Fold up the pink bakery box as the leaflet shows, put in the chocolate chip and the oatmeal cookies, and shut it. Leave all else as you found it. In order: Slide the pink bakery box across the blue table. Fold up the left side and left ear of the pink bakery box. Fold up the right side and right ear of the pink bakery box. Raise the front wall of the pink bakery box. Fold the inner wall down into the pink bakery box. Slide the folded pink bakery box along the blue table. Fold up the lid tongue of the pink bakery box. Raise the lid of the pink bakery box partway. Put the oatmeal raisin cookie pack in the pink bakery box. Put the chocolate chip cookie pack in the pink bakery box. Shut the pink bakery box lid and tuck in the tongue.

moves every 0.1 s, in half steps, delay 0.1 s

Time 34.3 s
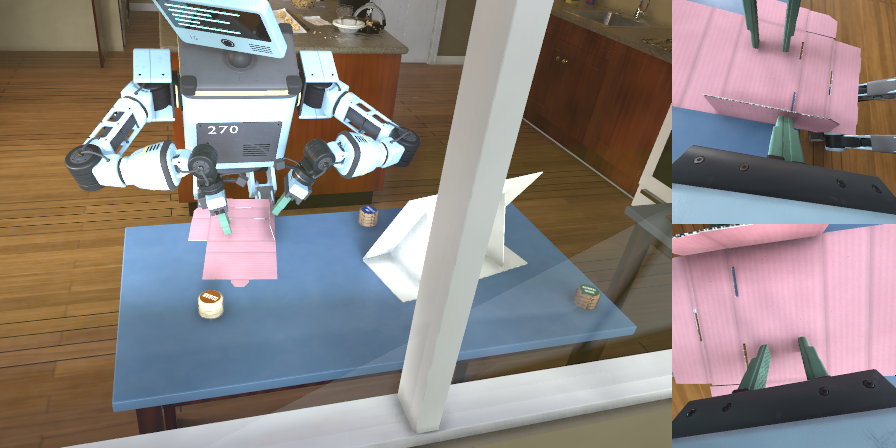C532 R442719585525597506525500403040e352679586 L473712600446584494490501600000e564675648

L524500514503500497500
L520502511502500491500
L513504511501500487500
L510506514502500483500
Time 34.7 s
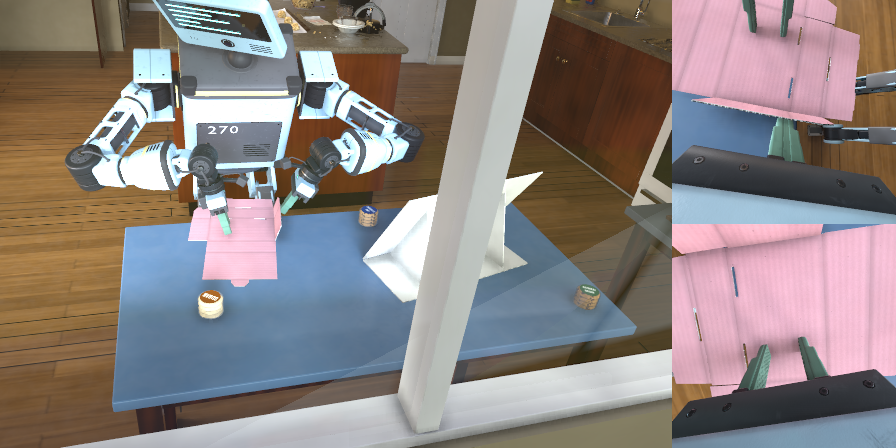C532 R442719585525597506525500403040e352679586 L478713602449586495490500599000e567673651

L508508516502500483500
L507510517502500483500
L505510519502500485500
L504510522502500491500
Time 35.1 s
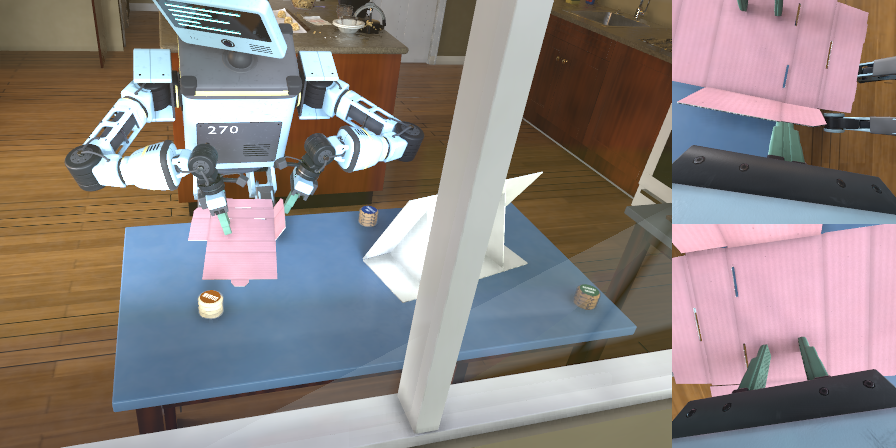C532 R442719585525597506525500403040e352679586 L480714606460592496490500599000e566671650

L500512525
L496512526
L494510524
L496506516
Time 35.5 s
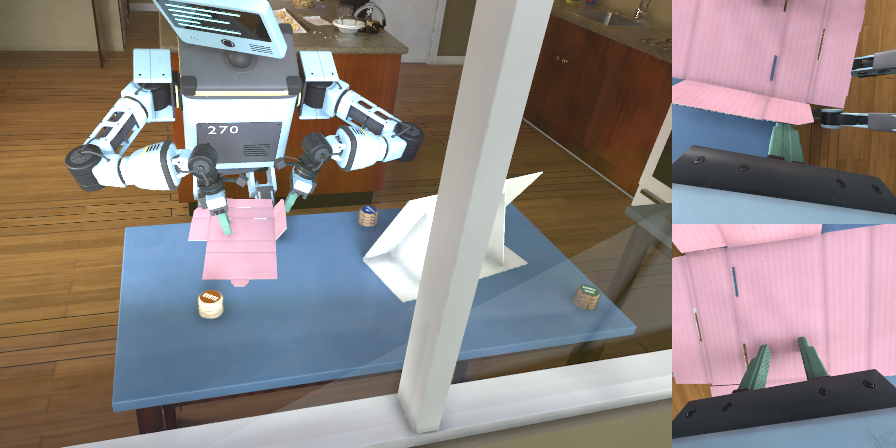C532 R442719585525597506525500403040e352679586 L480716611463593496490500599000e567672651

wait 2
L500500500
hold
L498494494
L498488486
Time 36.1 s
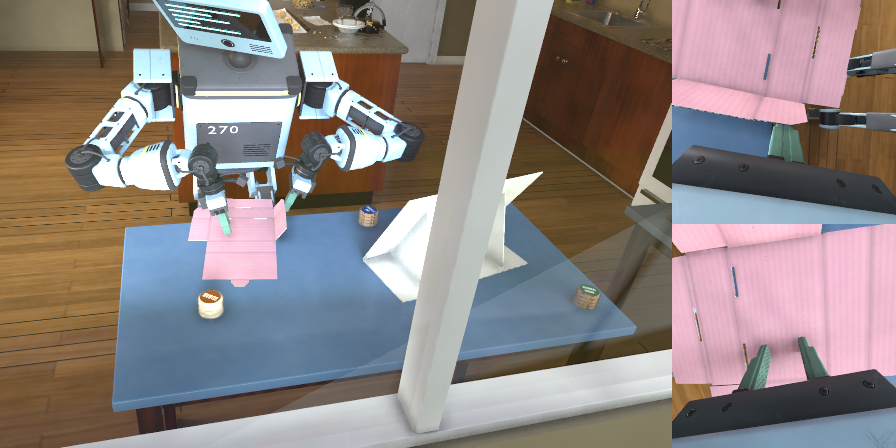C532 R442719585525597506525500403040e352679586 L479717613463593497490500599000e567672652

L497484480
L494482479
L494484477
L493488475
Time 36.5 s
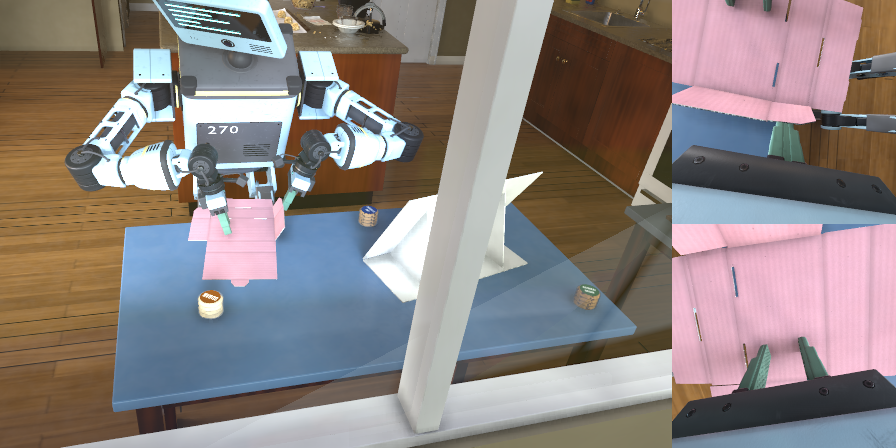C532 R442719585525597506525500403040e352679586 L478713609463593497490500599000e566671649

L492492471499500504500
L490494471499500511500
L487496474497500513500
L485498475497500511500
